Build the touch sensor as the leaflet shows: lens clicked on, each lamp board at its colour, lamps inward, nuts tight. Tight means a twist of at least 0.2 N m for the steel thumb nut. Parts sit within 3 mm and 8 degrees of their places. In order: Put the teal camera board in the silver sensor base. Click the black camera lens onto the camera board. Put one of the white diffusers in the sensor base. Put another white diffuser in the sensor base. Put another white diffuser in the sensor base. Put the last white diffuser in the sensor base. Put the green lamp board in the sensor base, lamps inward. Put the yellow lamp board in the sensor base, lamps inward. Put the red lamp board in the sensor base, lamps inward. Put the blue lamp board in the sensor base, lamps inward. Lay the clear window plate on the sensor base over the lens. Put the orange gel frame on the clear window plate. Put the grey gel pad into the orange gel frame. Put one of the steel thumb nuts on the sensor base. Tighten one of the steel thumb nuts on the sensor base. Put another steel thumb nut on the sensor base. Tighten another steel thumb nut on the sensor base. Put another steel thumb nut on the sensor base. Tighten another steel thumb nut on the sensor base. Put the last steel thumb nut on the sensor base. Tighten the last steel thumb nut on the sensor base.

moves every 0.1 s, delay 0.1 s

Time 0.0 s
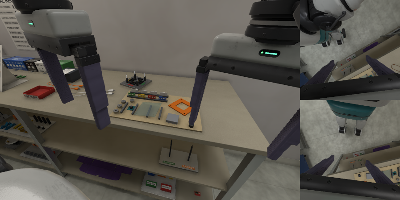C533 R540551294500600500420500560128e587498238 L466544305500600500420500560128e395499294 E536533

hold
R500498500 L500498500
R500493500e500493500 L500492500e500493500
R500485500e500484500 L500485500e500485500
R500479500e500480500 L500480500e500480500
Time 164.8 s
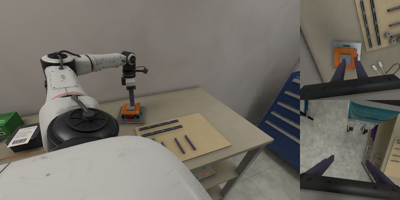C533 R581551230500600500466500594128e582503157 L476610408500600501522501403033e431536347 E570533

L516502475499482500500
L517502475500481499500
L517501473500481500500
L516500473499482500500
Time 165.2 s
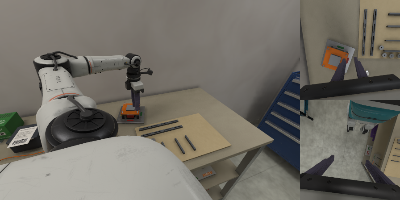C533 R581552230500600500466500594128e582503157 L483611397500600501549500413033e428535345 E570533

L515499474499482500500
L516499474499482499500
L517500473500482499500
L516500472500481500500
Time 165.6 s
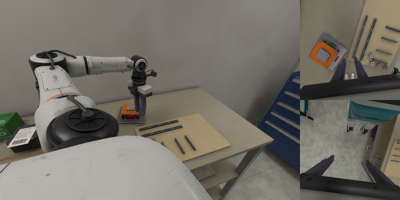C533 R581552230500600500466500594128e582503157 L490610385500600500571500430033e427534344 E570533

L515500472499481500500e501503501
L515501473499482500500
L515503474499482500500
L515507475499482500500
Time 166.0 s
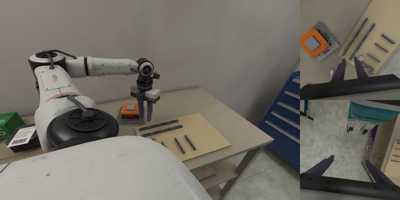C533 R581551230500600500466500594128e582503157 L497610372500600501588500453033e428534344 E570533

L515513476500482499500
L513519480500481500500
L511524485499481500500
L508526490499482499500
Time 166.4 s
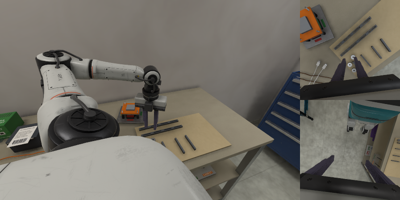C533 R581551230500600500466500594128e582503157 L503615362500600501598500479033e431534347 E570533

L504527493500484500500
L502523496500488500500
L501518499500493500500
L500511501
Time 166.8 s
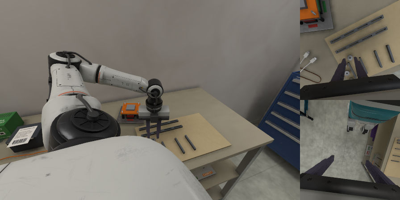C533 R581551230500600500466500594128e582503157 L506627358500600500600500503033e435535350 E570533

L499505501
hold
hold
hold
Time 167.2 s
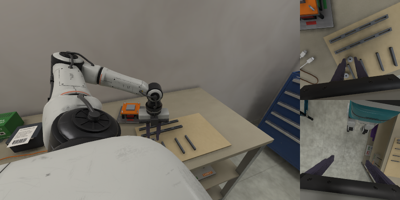C533 R581551230500600500466500594128e582503157 L505630359500600500600500506033e436535350 E570533

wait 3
L501502500
L502505501
L501507501
L500506501
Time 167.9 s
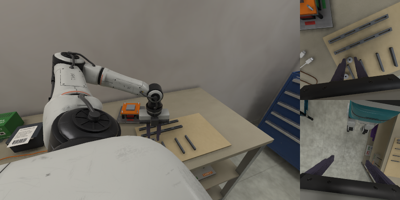C533 R581551230500600500466500594128e582503157 L506631359500600500600500505033e437536351 E570533

hold
hold
L500500499500500500467
L500500500
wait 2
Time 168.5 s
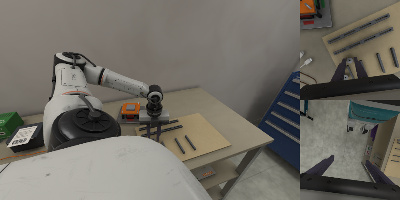C533 R581551230500600500466500594128e582503157 L506632359500600500600500505033e437536351 E570533

hold
hold
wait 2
L500494500
L499486500e492501496
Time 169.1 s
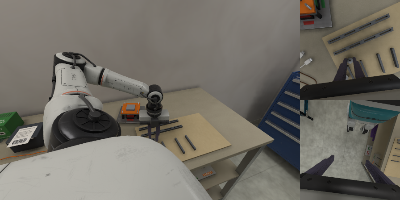C533 R581551230500600500466500594128e582503157 L506632359500600500600500505023e437536351 E570533

L499474501500497500500
L499466502500492500500
L498464507500487500500
L496467513500484500500
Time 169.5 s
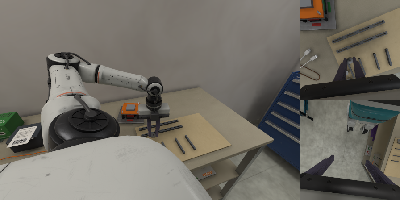C533 R581552230500600500466500594128e582503157 L505622360500600500599500511023e434536349 E570533

L494474520500482500500
L493481525500482500500
L491488530500482500500
L489493533500482500500
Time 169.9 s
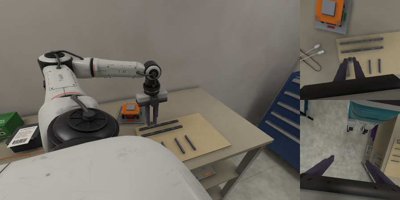C533 R581552230500600500466500594128e582503157 L503610368500600500593500537023e431535347 E570533

L487497535500482501500e502504502
L487499535501482501500
L488501534501482500500
L487502533501482500500
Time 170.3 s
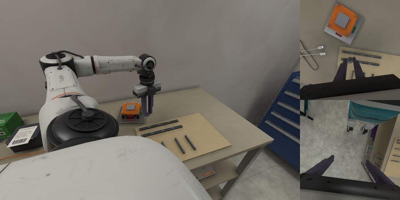C533 R581551230500600500466500594128e582503157 L498608383500600500579500561023e432535348 E570533

L488501533501482500500
L490499534501482500500
L490499534500482500500
L489499533500482501500
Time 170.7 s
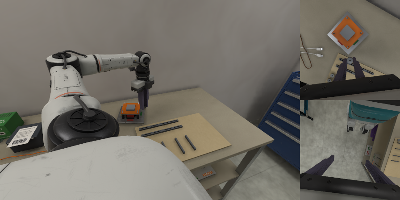C533 R581551230500600500466500594128e582503157 L493608398500600500559500581023e435536350 E570533

L488499534501482501500
L488499535501482500500
L488499535501482500500
L488502534501482501500
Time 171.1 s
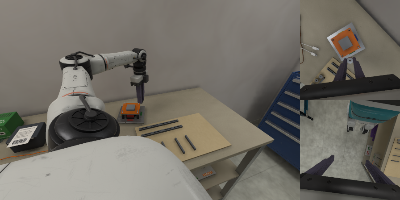C533 R581551230500600500466500594128e582503157 L488607413500600499534501594023e442538354 E570533

L490511527501483501500
L493518519501485501500
L496517511502490500500
L499513504501495500500
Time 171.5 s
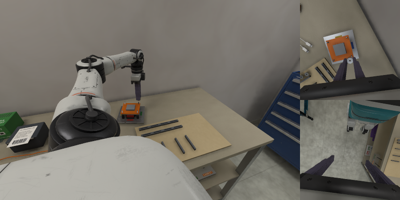C533 R581551230500600500466500594128e582503157 L483612425500600499508501600023e452542358 E570533

L500506501
hold
hold
hold
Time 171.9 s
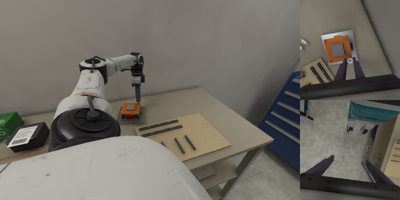C533 R581551230500600500466500594128e582503157 L483615426500600500504500600023e452543358 E570533

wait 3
L500502500500499500500
L500503500
L499503499
L499502498
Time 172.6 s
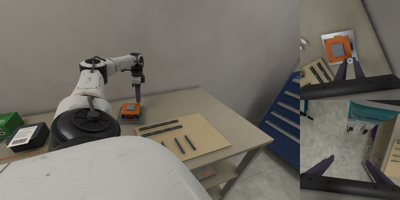C533 R581551230500600500466500594128e582503157 L483616426500600500503500600023e453543358 E570533

L500500498
L502500498
L503500499
L503501500
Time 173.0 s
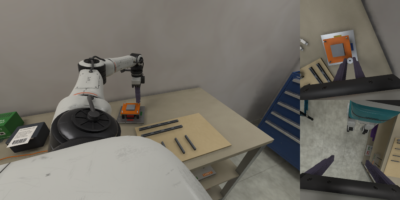C533 R581551230500600500466500594128e582503157 L483617426500600500503500600023e452542358 E570533

L501501501
L500501501
L500501500
L501502499
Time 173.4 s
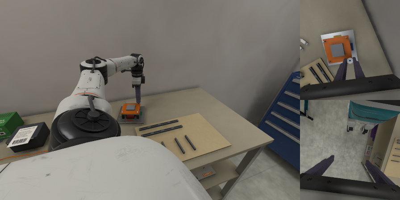C533 R581551230500600500466500594128e582503157 L483617426500600500503500600023e453543358 E570533

L501502499
hold
hold
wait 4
L500502500
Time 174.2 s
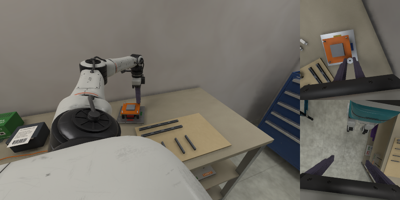C533 R581551230500600500466500594128e582503157 L483618426500600500503500600023e452543358 E570533

L500504500
L500505500
L500504499500504500500
L500504499500523500500
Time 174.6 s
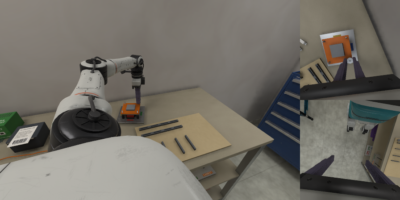C533 R581551230500600500466500594128e582503158 L483619426500600500503500600023e453543358 E570533

L500504499500543500500
L500504500500551500500
L500504500499553501500
L500504500500554501500
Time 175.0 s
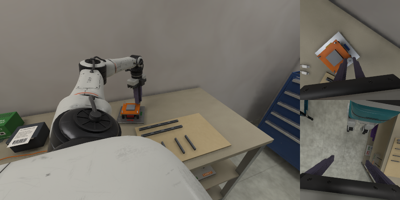C533 R581552230500600500466500594128e582503158 L483619426501600501561499579023e452543358 E570533

L500504500500554500500
L500504500500553500500
L500504500500553500500
L500504500499554500500
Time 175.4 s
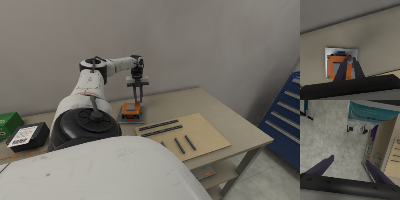C533 R581551230500600500466500594128e582503158 L483619426500600501600500510023e452543358 E570533

L500504500499554501500
L500504500500554500500
L500504500500553500500
L500504500500553500500
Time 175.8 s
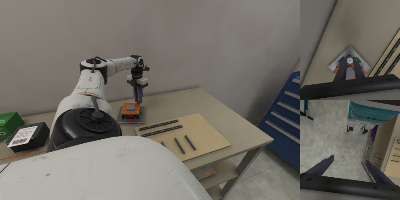C533 R581551230500600500466500594128e582503158 L483619427501600500575500434023e453543358 E570533

L500503500500554500500
L500504500500554500500
L500504500500553501500
L500504500500553501500
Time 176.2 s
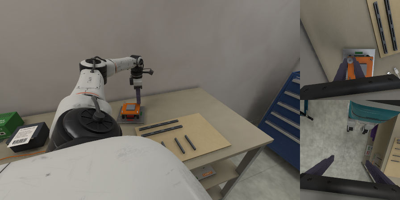C533 R581551230500600500466500594128e582503158 L483619426501600500504500400023e452543358 E570533

L500504500500554500500
L500504500499554500500
L500503501500554501500
L500503501500554500500
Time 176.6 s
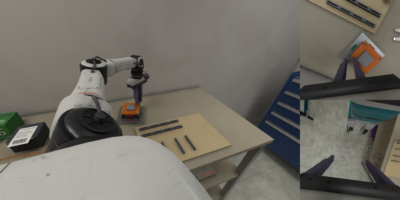C533 R581551230500600500466500594128e582503158 L483619426500600500430500428023e453543358 E570533

L500503501500553500500
L501503500500553500500
L501503500500550500515
L501503500500531500510
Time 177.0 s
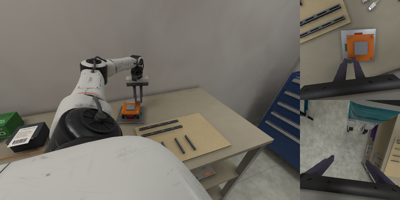C533 R581551230500600500466500594128e582503157 L483619426500600500400500501023e453543358 E570533

L501503500500512500500
L501503500500503500500
L499501500500496500500
L499499500500476500500
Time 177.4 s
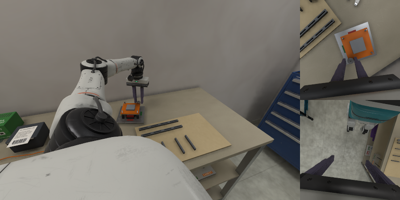C533 R581551230500600500466500594128e582503157 L484620426500600500402500519033e453543358 E570533

L499499501500456501500
L499500500500447501500
L500500499500446500500
L499500500500446500500
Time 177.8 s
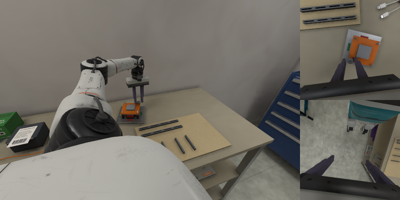C533 R581551230500600500466500594128e582503157 L483620426500600500411499455033e453543358 E570533

L500500500500445500500
L501500500501445500500
L500499501501446500500
L500499501500446500500
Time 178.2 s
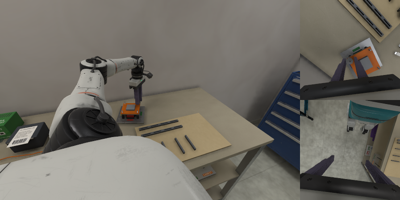C533 R581551230500600500466500594128e582503157 L483619426500600500474500403033e452542358 E570533

L501500500500446500500
L500501500500446500500
L500500500500445499500
L500500500500445499500
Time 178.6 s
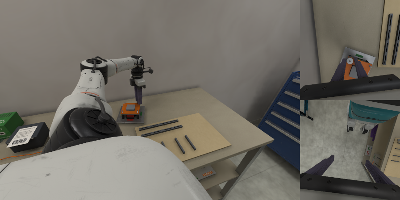C533 R581551230500600500466500594128e582503157 L483619426500600500554500416033e453543358 E570533

L499501501500446500500
L500501501500446501500
L501500500500446501500
L500499500500446500500
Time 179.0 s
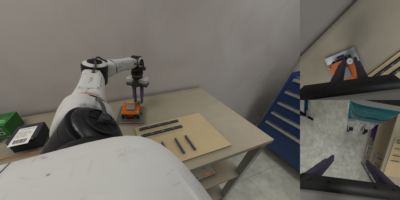C533 R581551230500600500466500594128e582503157 L483620426500600500599500485033e453543358 E570533

L499499500500446500500
L500500500500445500500
L501501500500445500500
L500500500500446500500
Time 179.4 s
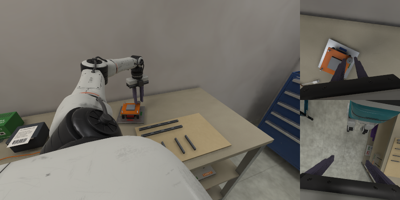C533 R581551230500600500466500594128e582503157 L483619426500600500577500563033e453543358 E570533

L499500500500446500500
L500500500500446500500
L500500499500446500500
L500500499500446501500
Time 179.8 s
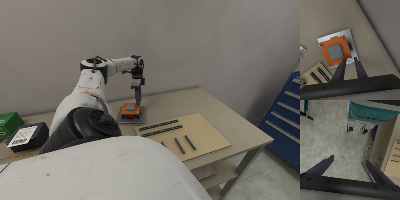C533 R581551230500600500466500594128e582503157 L483619426500600500505500600033e453542358 E570533

L500500500500449500467
L500501500500469500500
hold
L500500500
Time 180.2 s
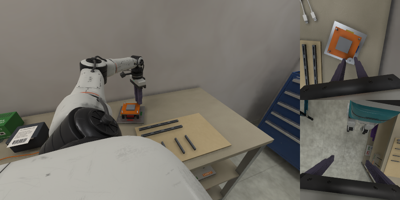C533 R581551230500600500466500594128e582503157 L483620426500600500449499586026e452542358 E570533

L500500500500500500500
hold
hold
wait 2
L500500500500523500500
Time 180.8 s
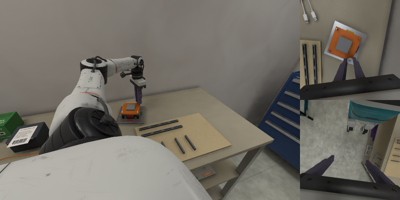C533 R581551230500600500466500594128e582503157 L483620426500600500449500586023e453542358 E570533

L500500500500547500500
L500500501500554500500
L500500501500554500500
L500500501500554500500
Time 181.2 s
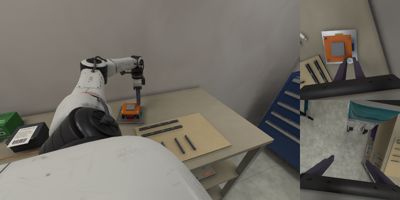C533 R581551230500600500466500594128e582503157 L483620426500600500502500600023e453542358 E570533

L500500501500554500500
L500500501500554500500
L500500501500555500500
L500499501501555500500
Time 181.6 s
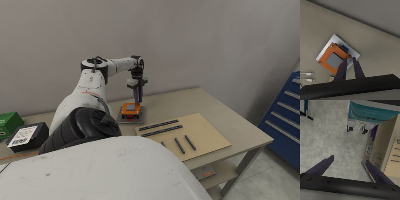C533 R581551230500600500466500594128e582503157 L483620426500600500576500566023e453543358 E570533

L500499501501554500500
L500499501500554500500
L501500501500554500500
L501500501500555499500
